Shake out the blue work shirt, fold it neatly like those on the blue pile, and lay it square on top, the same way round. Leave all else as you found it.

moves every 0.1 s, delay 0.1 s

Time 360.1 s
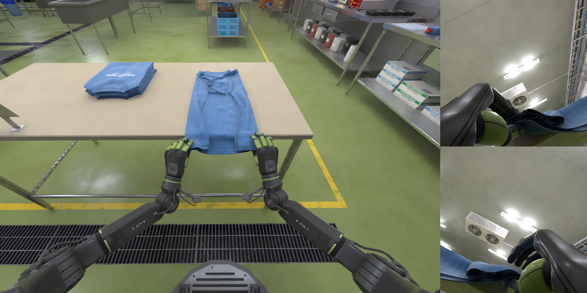C547 R532615361475507597498400507021t516530623i521566625m504568625r487566622l473568609e590620255 L471616360527507596498600494000t516462626i523447627m504447627r488453622l472451609e406618261 E500547

Rt499502501i500496500m500495500r500496500l500496500
R501500499i500497500m500496500
R501500499t499498502i500498501m500497501r500496500l500496500
R500501498t500502500i500497500m500496500
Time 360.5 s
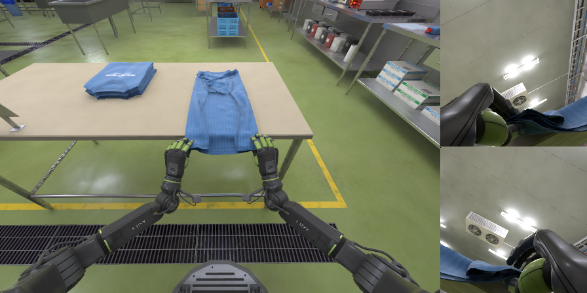C547 R532615360475507597498400507016t515532624i521562625m504564625r487562622l472564609e590620255 L471616360527507596498600494000t516462626i523447627m504447627r488453622l472451609e406618261 E500547

Rt500505500i500496500m500495500r500495500l500495500
R500500498i500496500m500495500r500497500l500497500
R501500498t500505500i500496500m500495500r500495500l500494500
R501500498t500505500i500496500m500495500r500495500l500494500
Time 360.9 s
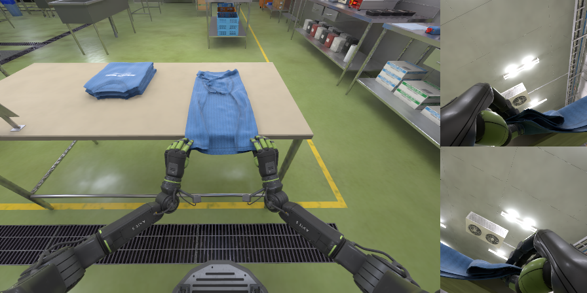C547 R532616360475507597498400507007t515536625i521557625m504559625r487558622l472559609e590620255 L471616360527507596498600494000t516462626i523447627m504447627r488453622l472451609e406618261 E500547

R500500498t500505500i500495500m500495500r500495500l500494500
R500500499t500505500i500495500m500495500r500494500l501494500
Rt500508499i500494499m500494499r500494500l501495500
Rt500506499i500493498m500493499
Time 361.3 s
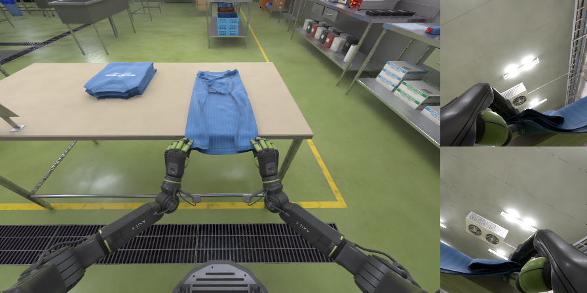C547 R533616360475507597498400507002t515538626i521555626m504555626r487551622l472552610e591620255 L471616360527507596498600494000t516462626i523447627m504447627r488453622l472451609e406618261 E500547

Rt500504499i500492498m500492499
Rt500508498i499496499m500496498
Rt501522493i498490496m501493496
Rt503535486i498484493m501491494
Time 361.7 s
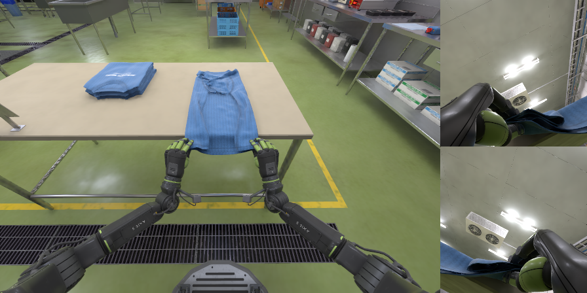C547 R533616360475507597498400507001t515537626i522553626m504553627r487547622l473549609e591620255 L471616360527507596498600494000t516462626i523447627m504447627r488453622l472451609e406618261 E500547

Rt504540481i498479490m501488493
Ri497479491
Ri494480491
hold
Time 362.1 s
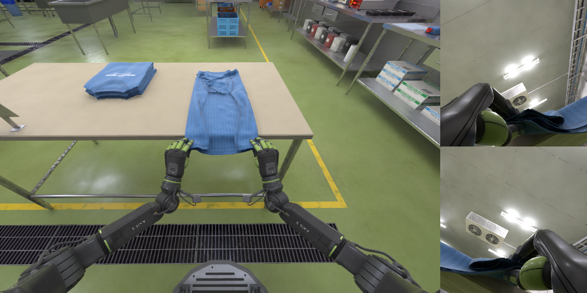C547 R533616360475507597498400507000t515540626i521554626m503554627r487547622l473549609e591620255 L471616360527507596498600494000t516462626i523447627m504447627r488453622l472451609e406618261 E500547

hold
hold
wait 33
R500499499498500499500 L500499499498500501500
R500498498495500499500 L500498499495500501500
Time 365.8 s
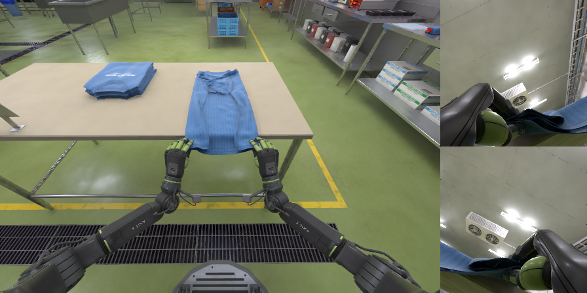C547 R533616360475507597498400507000t515539626i523553627m503554627r487547622l473549609e591620255 L471616360527507596498600493000t516462626i523447627m504447627r488453622l472451609e406618261 E500547

R500497498492501498500 L500497498492500502500
R500496497490501497500e502503486 L500496497490500503500
R500496497489500497500e500504484 L499496496489500503500
R500496497489500497500 L499495496489500503500
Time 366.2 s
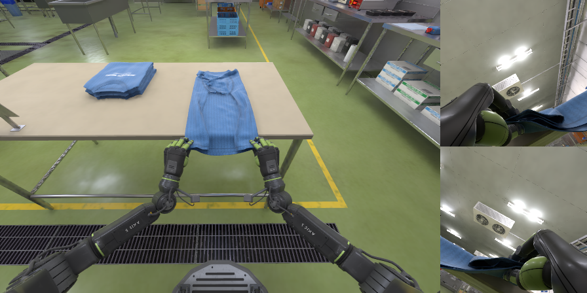C547 R533616359476521595495402520000t515539626i523553627m503554627r487547622l473549609e592621251 L471616359526521594494598480000t516462626i523447627m504447627r488453622l472451609e404617258 E500547

R500495497489500497500 L499495496489500503500
R500495496489500497500 L499494497489500503500
R500494496490500497500 L500494497490500502500
R500492496491500498500e499501496 L500494496490500502500
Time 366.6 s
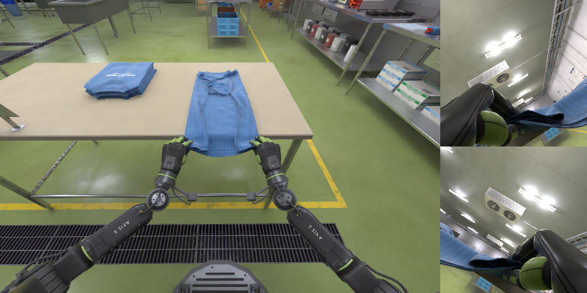C547 R533615357477538590491407536000t515539626i523553627m503554627r487547622l473549609e589624244 L470615358525537589490593464000t516462626i523447626m504447627r488453622l472451609e402618254 E500547

R499492497491500498500 L499494496490500503500
R499493497489500497500 L500492497490500503500
R500494497488500496500 L500493497489500503500
R500494496488500496500 L500492497489500503500
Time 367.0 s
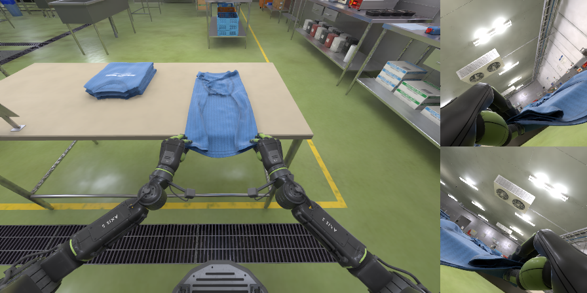C547 R532612356478551583488414550000t515539626i523553626m503554627r487547622l473549609e594620247 L470612356524551583486586451000t516462626i523447627m504447627r488453622l472451609e398615255 E500547

R499490495489500497500 L499489496489500503500
R499485495489500497500 L499485495489500503500
R499480495489500497500 L499480494489500503500
R499476494489500497500 L499477493488500503500
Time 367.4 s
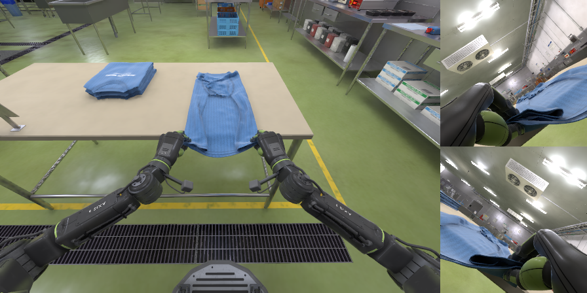C547 R532608354481565574484424563000t515539626i523553626m503554626r487547622l473549609e604610256 L470608354521565573483576437000t516462626i523447626m504447627r488453622l472451609e392606262 E500547

R499474494488500497500 L499474494488500503500
R499473494488500497500 L498473495489500503500e492473523
R498473495489500498500 L499473495489501503500
R498474496490500498500 L499474496490501503500
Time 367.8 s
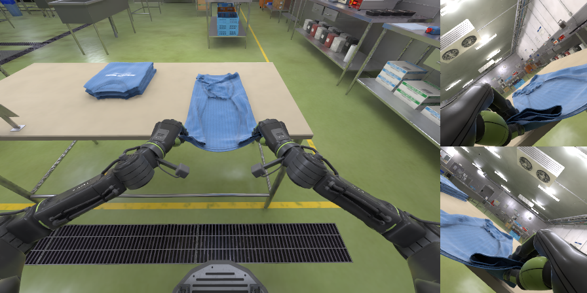C547 R531597351485578561481437575000t516540626i523553627m503554626r487547622l473549609e608600267 L469597352517577561479563426000t516462626i523447626m504447627r488453622l472451609e388596272 E500547

R498475497491500498500e498479524 L499475497491500502500
R498476498493500498500 L500477497492500502500
R499477498494500498500 L500477498494500502500
R499477498494500498500 L499477498494500501500
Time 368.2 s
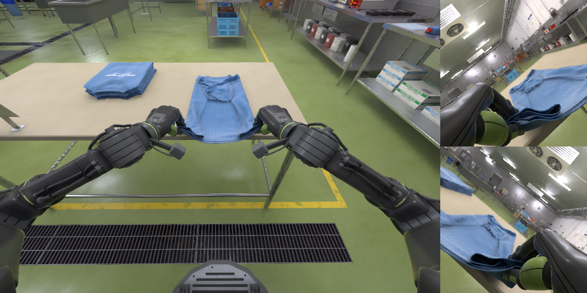C547 R531587350487585551479447582000t516540626i523553627m503554626r487547622l473549609e607592277 L469587350514585550477552418000t516462626i523447626m504447627r488453622l472451609e388587280 E500547

R499476498494500498500 L499476498494500501500
R499476499494500498500 L499476499494500502500
R499477499494500499500 L500477499494500502500
R499477499494500499500 L500477499494500502500
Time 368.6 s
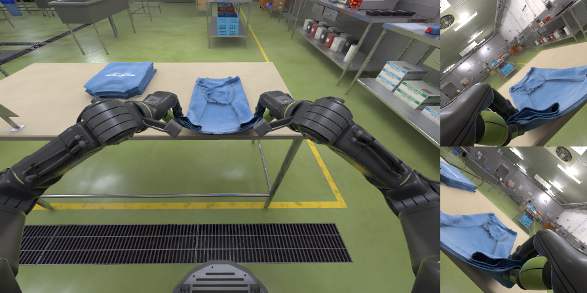C547 R530578349489590543478456587000t516540626i523554627m503553626r487547622l473549609e604585285 L468578350512590542476544414000t516462626i523447626m504447626r488453622l472451609e390580287 E500547

R499480499495500499500 L500480499495500501500
R499485499496500499500 L499485499496500501500
R499491499498500499500 L500491499
hold
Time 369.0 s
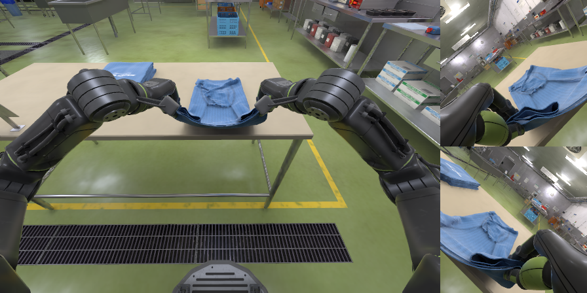C547 R530571349490593536477463590000t516540626i523554627m503553626r487547622l473549609e601578291 L468571349510593536475537411000t516462626i523447626m504447626r488453622l472451609e393574292 E500547

hold
hold
hold
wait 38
B505500500
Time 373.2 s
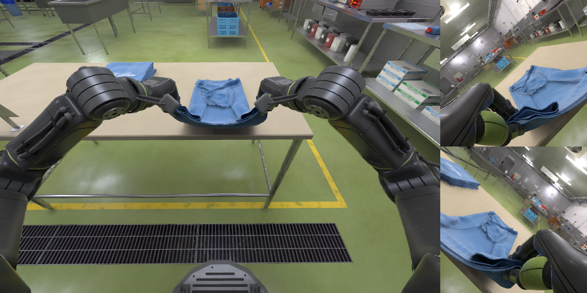C547 R530570349491593536477463590000t516540626i523554627m503553626r487547622l473549609e601578292 L468570349510593536475538411000t516462626i523447626m504448626r488453622l472451609e393573292 E500547

B514500500
B524501500
B532501500
R500501503 L499501503 B540501500
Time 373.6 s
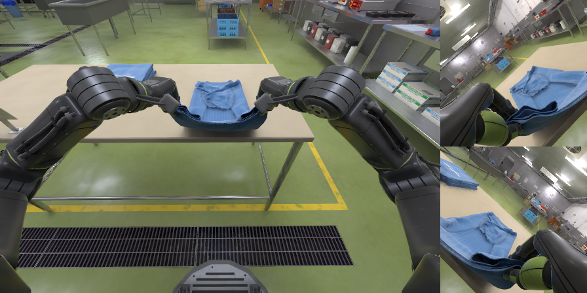C547 R530570349491593537477462590000t516540626i523554627m503553626r487547622l473549609e601578293 L468570350510593537475538411000t516462626i523447626m504448626r488453622l472451609e393573294 E500547

B547501500
B553501500
B556501500
B558501500
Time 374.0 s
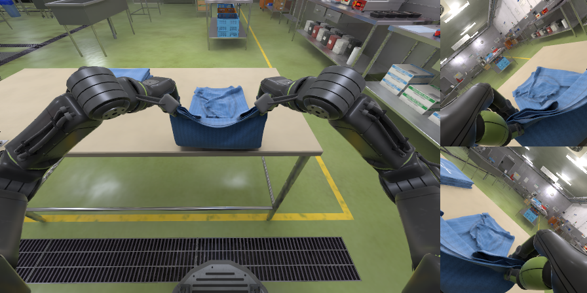C547 R530570349491593536477462590000t516540626i523554627m503553626r487547622l473549609e601578293 L468570350510593536475538411000t516462626i523447626m504448626r488453622l472451609e393573293 E500547

B559501500
B558501500
B555501500
B551501500
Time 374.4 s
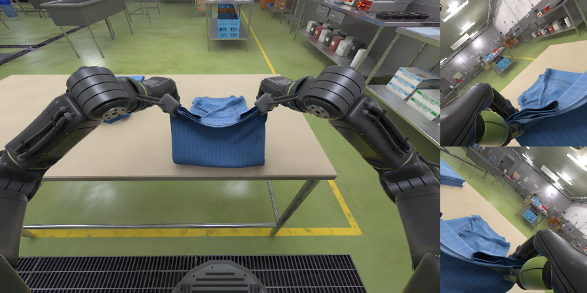C548 R530570349491593536477463590000t516540626i523554627m503553626r487547622l473549609e601578292 L468570349510593536475537411000t516462626i523447626m504448626r488453622l472451609e393573292 E500547

B546501500
B538501500
B530500500
B521500500
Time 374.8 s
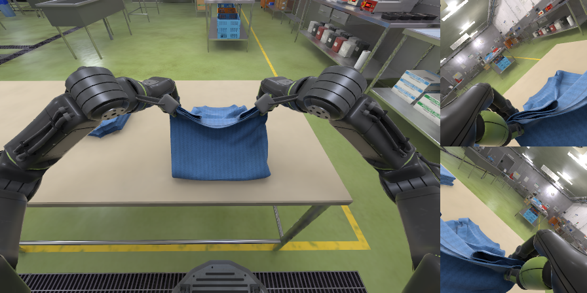C548 R530570348491593536477463590000t516540626i523554627m503553626r487547622l473549609e601578291 L468571349510593536475537411000t516462626i523447626m504448626r488453622l472451609e393573291 E500547

B511500500
hold
hold
hold
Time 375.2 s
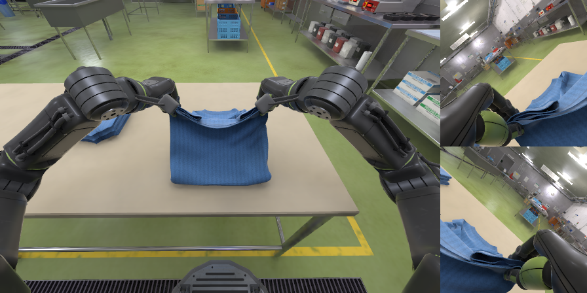C548 R530570348491593536477463590000t516540626i523554627m503553626r487547622l473549609e601578291 L468570348510593536475537411000t516462626i523447626m504448626r488453622l472451609e393573291 E500547

hold
hold
hold
hold
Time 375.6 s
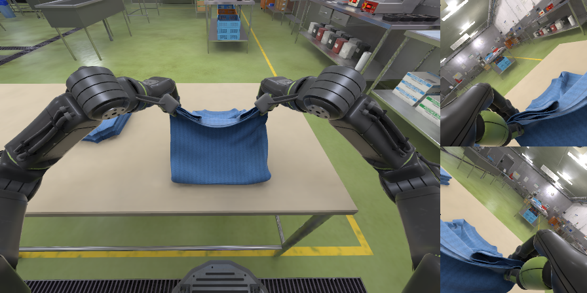C547 R530570349491593536477463590000t516540626i523554627m503553626r487547622l473549609e601578292 L468570349510593536475537411000t516462626i523447626m504448626r488453622l472451609e393573292 E500547

hold
R500499499 L500499499
hold
hold
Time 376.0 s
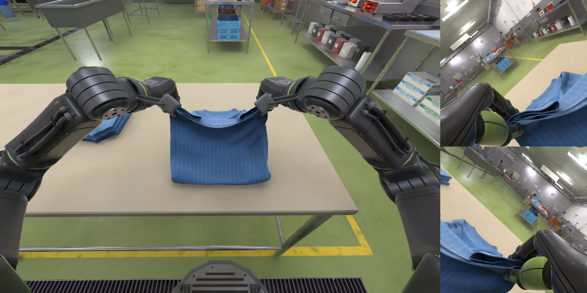C547 R530570349491593536477463590000t516540626i523554627m503553626r487547622l473549609e601578292 L468570349510593536475538411000t516462626i523447626m504448626r488453622l472451609e393573292 E500547

hold
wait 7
R501500503498500500500 L500500503498500500500
R501503508496501499500 L499503508496499501500
R501505513494501498500 L499506514494499502500
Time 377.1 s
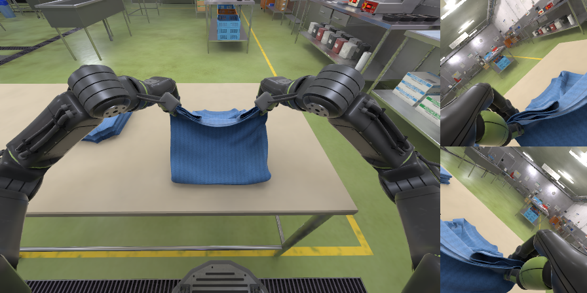C547 R530571350491593534477464591000t516540626i523554627m503553626r487547622l473549609e601578292 L468571351510593534475536410000t516462626i523447626m504448626r488453622l472451609e393573293 E500547

R501507517493501498500 L499507517493499502500
R501509518492501498500 L499508518492499502500
R501509517492501498500 L498509518492499502500
R501509517492501498500 L498508517492499502500
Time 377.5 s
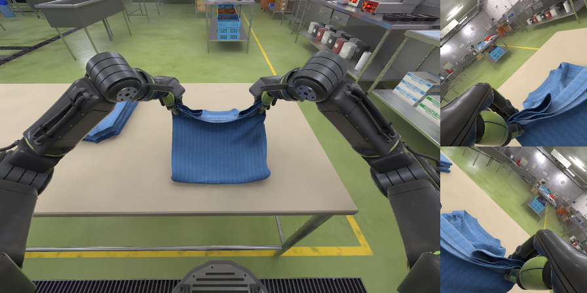C548 R531575357494597523478476595000t516541626i523554627m503552626r487547622l473549609e597577295 L467575358507597523475524406000t516462626i523447626m504448626r488453622l472451609e397572296 E500547

R501509517492501498500 L499509517492499502500
R501509517492501498500 L500510517492498502500
R501510517492501498500 L500510517492498502500
R501510517492502498500 L499509517492499503500
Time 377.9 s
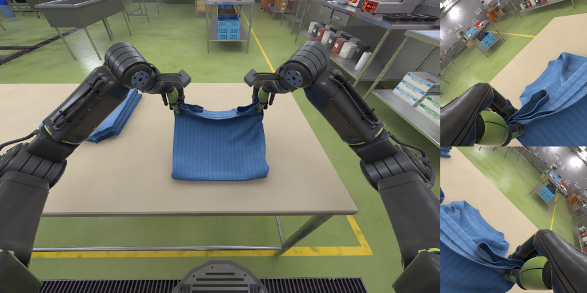C548 R531580365497599510479489597000t516541626i523554627m503552626r487547622l473549609e592575299 L467580365503599511477511403000t516462626i523447626m504448626r488453622l472451609e403571300 E500547

R500510516492501498500 L499510516492499503500
R500510515493501498500 L500511515492499502500
R500511515493501498500 L500511515493499501500
R500511516493501498500 L500511515493499502500
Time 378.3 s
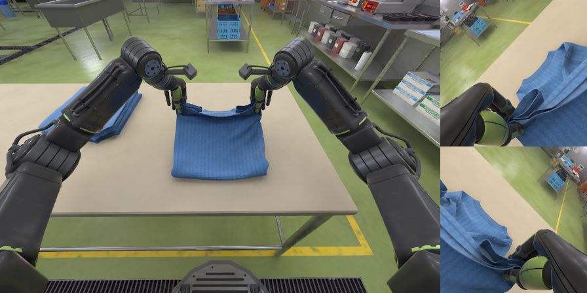C548 R532585372500600498480502598000t516541626i523554627m503552626r487547622l473549609e586573302 L466585372500600498478498402000t516462626i523447626m504448626r488453622l472451609e409569304 E500547

R500512516493501498500 L501512515493499502500
R500512515494502499500 L501512515494499501500
R500513514494502499500 L500513515494498501500
R500513514493501498500 L500513514493498502500
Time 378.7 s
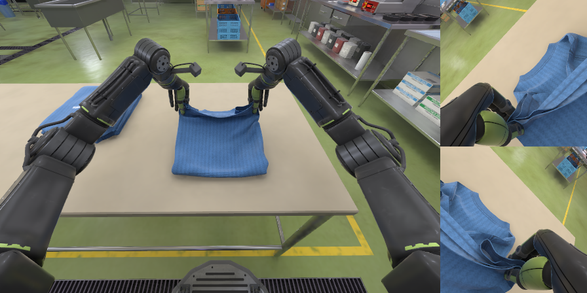C548 R532591379502599487483514598000t516541626i523554627m503552626r487547622l473549609e579570306 L467591379498599487480486403000t516462626i523447626m504448626r488453622l472451609e417568307 E500547

R500512514493501498500 L500513514493499502500
R500511511495501499500 L500511511495500501500
R500507507497501499500 L500507507497500501500
R500503503 L500502503
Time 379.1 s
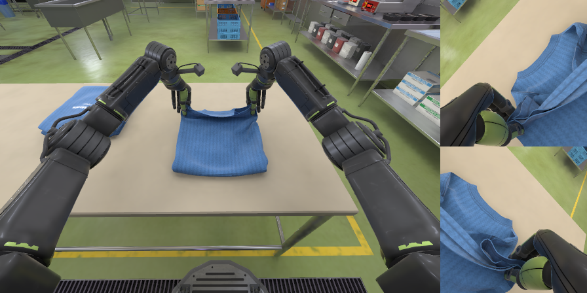C548 R532597384503597477484524596000t516541626i523554627m503552626r487547622l473549609e571567309 L467597384496597477481477405000t516462626i523447626m504448626r488453622l472451609e425565310 E500547

R500500500500500500500
hold
hold
hold
hold
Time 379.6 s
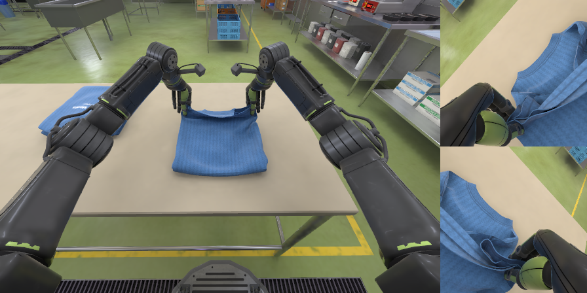C548 R532597385504597476484524596000t516541626i523554627m503552626r487547622l473549609e570566309 L467597385495597477482476405000t516462626i523447626m504448626r488453622l472451609e427565311 E500547

R500499498
hold
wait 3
R500501500 L500501500499499500500
R500503502500501500500 L500504502499498500500
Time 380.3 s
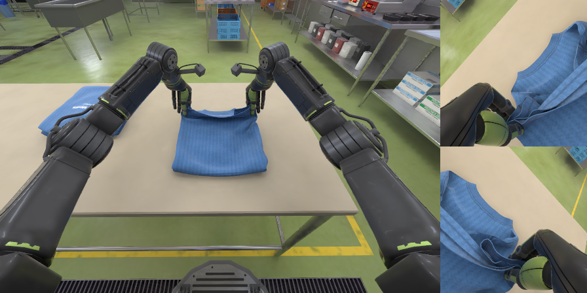C548 R532598384504597476485524596000t516541626i523554627m503552626r487547622l473549609e570567309 L467597385495597477482476405000t516462626i523447626m504448626r488453622l472451609e427565311 E500547

R500506505500502500500 L501506505500498500500
R500508507500503500500 L500508507500497500500
R500509507499503500500 L500509507500497500500
R500509507499503500500 L500509507500497501500
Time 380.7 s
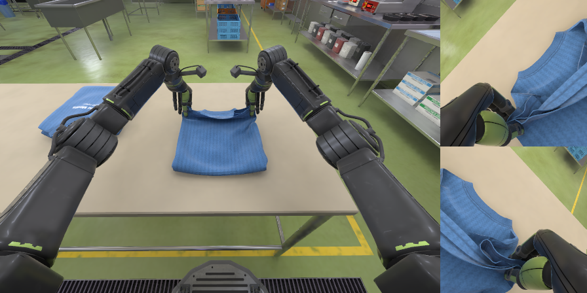C548 R532601387503597476487524596000t516541626i523554627m503552626r487547622l473549609e567567310 L467600388496597475485475404000t516462626i523447626m504448626r488453622l472451609e429565311 E500547

R500508507500503500500 L500509507500497501500
R500508506500502499500 L501508507500498500500
R500506505500502499500 L500507505500498500500
R499504503 L500504503
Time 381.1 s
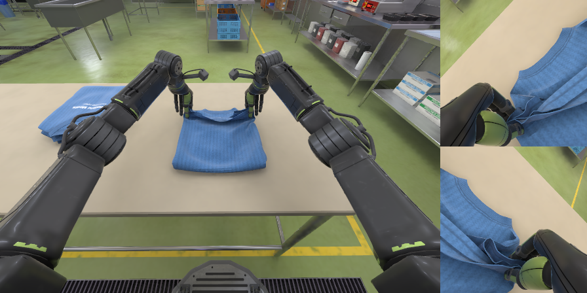C548 R532605390502597474491526596000t516541626i523554627m503552626r487547622l473549609e563566310 L467605391497597475489474404000t516462626i523447626m504448626r488453622l472451609e434564312 E500547

R500502501 L500501501500499500500
hold
hold
hold
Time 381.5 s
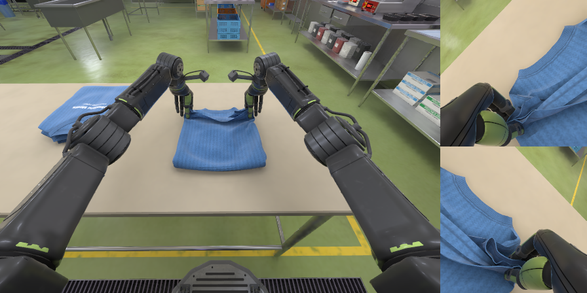C548 R532606392502597474492526596000t515541626i523554627m503552626r487547622l473549609e561565311 L467606393497597474490474404000t516462626i523447626m504448626r488453622l472451609e436564312 E500547

R500499500502501500500t504536482 L500499500501500500500t503464482i496521491
R500500501503501501500t502528487i497485493m501493496r500502500l499502500 L500500501503500500500t502472487i497515493m500508495r500498500l500498500
R500500503505500501500t500506496i498499498m501504499r500510500l499509500 L500501503505500500500t500492496i498500498m500497498r500490500l499491501
R500500505506500500500t500498498i498501498m501503499r500507500l500507500 L500500504506500499500t499499499i499498499m500497499l500493500
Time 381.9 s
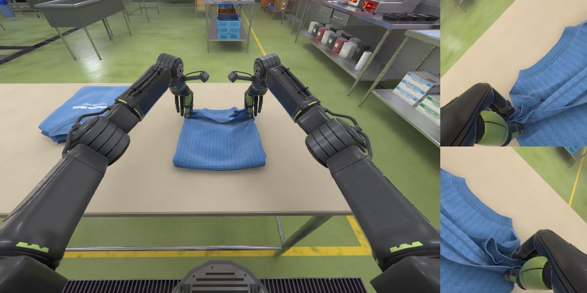C548 R532607392501597477493523597000t516541625i523554627m503553626r487548622l472550609e562566310 L467607393497597477490477403000t516462625i521447626m503448626r488452622l472450609e436564312 E500547

R499499505507500500500t499483499i499514500m501512499r500515500l500518500 L501499505507500499500t499513499i500486499m501488499r500482500l500483500
R498499505507500501500t500491500i499506499m500506500r500505500l500506500 L501499506507500499500t499508500i500493499m501493500r500494500l501494499
R498499506507499501500t500483500i499515499m500515500r500512500l500510500 L502499506507501499500t499518499i500483499m500484500r500489500l501485500
R498498507508499501500t500496500i499504499m500505500r500506500 L502498506508501499500t500505500i500496500m500495501r500496500l501495500
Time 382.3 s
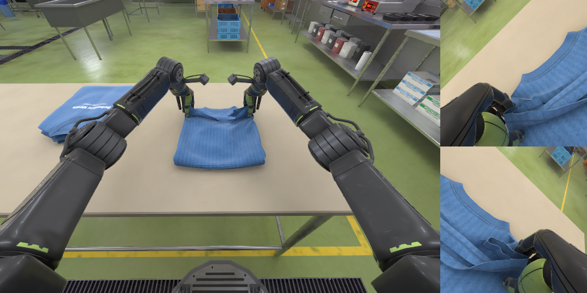C548 R531607396501599487493513599018t515530624i521563625m504562625r487561622l472564610e564569310 L468607397499599487490487401018t515470624i521436625m504437625r488437622l472437609e433567311 E500547

R497497507509498501500t500490500i500511500m500511500r500509500l500513500 L503497507509501499500t500510500i500490500m500489500r500490500l500487500
R496495508509498501500t500496500i500504500m500504500r500507500l500508500 L505496508509502499500t500503500i500497500m500496500r500493500l500494500
R495493509510497501500t500492500i500507500m500508500r500510500l500509499 L505495509509503499500t500507500i500493500m500492500r500491500l500491500
R495492509510497501500t500495500 L505494509510503499500t500504500m500496500l500496500e497501500
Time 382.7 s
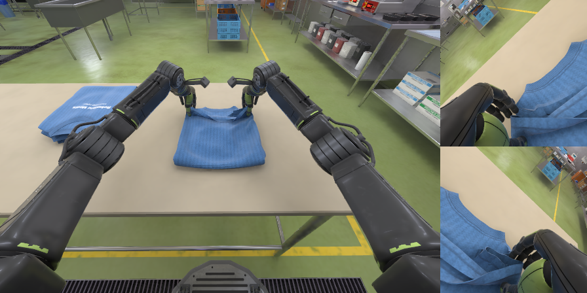C548 R529606400500600500490500599037t515521624i521573625m504573625r487572622l472575610e566571309 L469606401500600500487500401038t515480624i521427625m504426625r488427622l472424610e431570311 E500547

R495492508509498501500t500495500i500505500m500505500r500506500l500505500 L505492509510502499500t501505500i500495500m500496500r500495500l500495499
R495491508508498502500t500496500i500504500m500504500r500504500l500504500 L505490508509502499500t501504500i500496500m500496500r500496500l500496499
R496489508508498502500e502497500 L505489507508502498500m500497500l500497500
R496487507508498501500t500495500i500504500m500504500r500504500l501504500 L506488506507503498500t500505500i500496500m500496500r500495500l500496500
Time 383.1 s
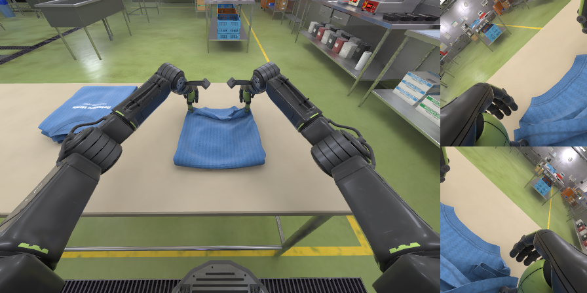C548 R527602405498599514486486598049t515515624i521579625m504579625r487579622l472582609e567573308 L472603406502599514484514402049t515485624i521421625m504421625r488421622l472418609e429570310 E500547

R496486503505498500500 L505487503m500497500
R497487499501498500500t500495500i500505500m500505500r500505500l500505500 L504487500501501500500t500505500i500495500m500495500r500495500l500496500
R497486498499498500500t500496500i500504500m500504500r500504500l500501500 L503486499499502501500t500504500i500496500m500496500r500496500l501498500
R498485498497498500500t500495500i500505500m500505500r500505500l500504500 L503485498498502501500t500505500i500495500m500495500r500496500l500496500
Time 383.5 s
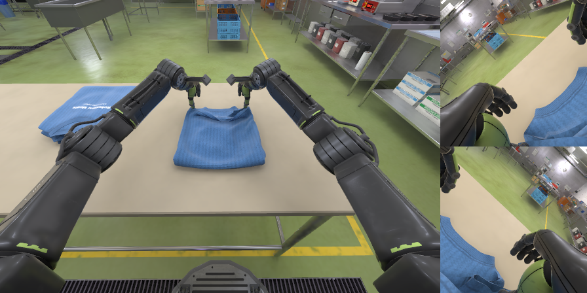C548 R526597407497598519483481597059t515510624i521584625m504584625r487584622l472587609e568571309 L474598408504598518481519404059t515490624i521416625m504416625r487415622l472414609e430569310 E500547

R498485496497499500500t501495500i500505500m500505500r500505500l501502500 L503484496498501500500t500505500i500495500m500495500r500496500l501498500
R499485495498499499500t501495500i500505500m500505500r500505500l501502500 L502484494498501500500t500505500i500495500m500495500r500495500l500498500
R499487494498499499500l500503499 L501486494498501500500l500497499
R500491494t500498500 L500489495498501501500l500496499
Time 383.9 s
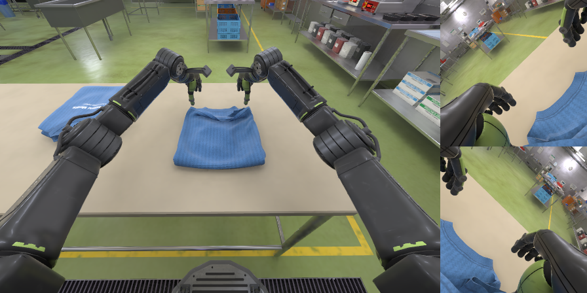C548 R525591406497599515481485597071t515504624i521590625m504590625r487590622l473589609e566567310 L475591406503599515479515404071t515496624i521410625m504410625r487410622l473410609e431565311 E500547

R500495497499500500500 L500494497
hold
hold
R500499498 L500499498
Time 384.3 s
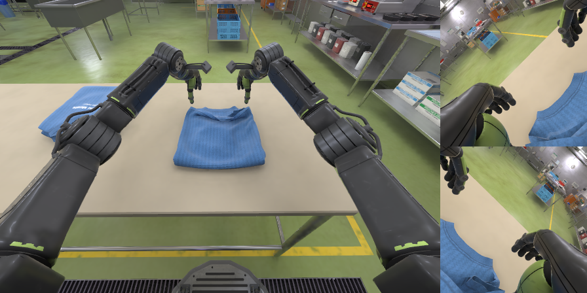C548 R525590405497599514481486597073t515503624i521590625m504591625r487591622l472593608e566565310 L475590406503599514478514403072t515497624i521409625m504409625r487409622l473408608e431564312 E500547

hold
hold
R499499496t500501500i500498500r500498500l500499501 L496499498
R497499492t500507500i500495500m500498500r500494500l500495501 L491499497500501500500
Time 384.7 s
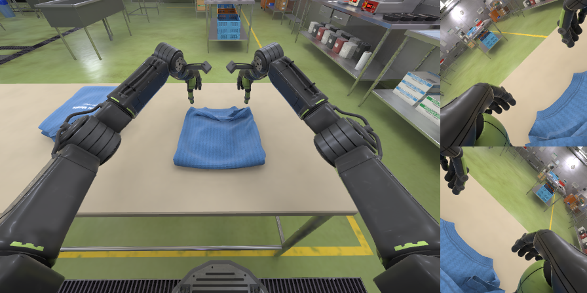C548 R525590405497599514481486597073t515503624i521590625m504591625r487591622l472592608e566565310 L475590406503599514478514403072t515497624i521409625m504409625r487409622l473408608e431564312 E500547

R495499488t500505500m500495500r500496500l500496501 L487498496500503499500
R493499485500501500500t500505500i500493500r500496500l500493501 L484498496500504499500
R492500484t500504500m500495500r500495500l500495500 L483499496500503500500
R493501485500501500500t500504500i500494500m500495500l500495500 L484498496500503500500
